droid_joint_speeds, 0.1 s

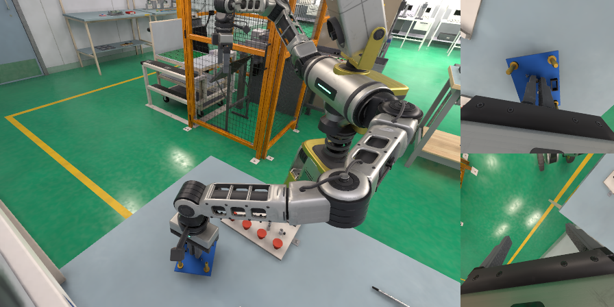R joints -19 125 36 105 -55 92 -147, 377 -317 359, 0 0 -100, 0 100 0, 110. L joints 81 38 -97 63 -90 76 75, 554 287 64, 0 0 -100, 76 -65 0, 7. Torso joints 478. Base. Camera 565 616 647, -20 -76 -61, -98 21 6

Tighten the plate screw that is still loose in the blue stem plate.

[0.00, 0.00, 0.00, 0.00, 0.00, 0.00, 0.00, 0.00, -0.01, -0.01, 0.03, -0.01, -0.02, 0.02, -2.24, 1.00, 0.000, 0.000, 0.000, 0.00]
